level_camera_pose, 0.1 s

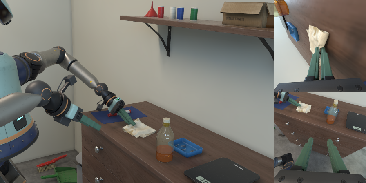R -130 374 914, 51 61 61, 77 0 -64, 39. L -6 554 1378, 68 60 -41, -43 79 44, 3. Camera 581, 1 28 96, 100 -3 0
R467593478551561561577500436039 L498638594568560459457579544003

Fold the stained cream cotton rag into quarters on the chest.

R468593478 L498638594568560459457579544017
